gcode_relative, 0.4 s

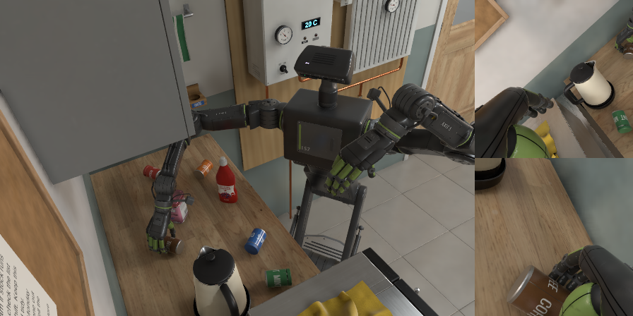R 576 -387 945, -6 0 -100, 99 13 -6, 52, tips 15 10 125, 21 76 126, 4 77 126, -13 77 122, -28 90 109. L 471 202 1386, 4 -5 -100, -75 66 -7, 96, tips 15 12 123, 21 -106 124, 4 -106 125, -13 -107 122, -28 -104 102. Base. Camera 1148 335 2002, -65 -43 -62, -49 87 -9

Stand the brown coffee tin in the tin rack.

T1 G91 G1 X0.2 Y-0.2 Z8.9 A0.0 B0.0 C0.0 S32.4
T1 M100 (thumb) 2.5 32.0 -7.2
T1 M100 (index) 0.1 -14.7 -3.8
T1 M100 (middle) -0.1 -10.2 -2.4
T1 M100 (ring) -0.1 -3.8 -0.9
T1 M100 (little) -0.1 -1.2 -0.1
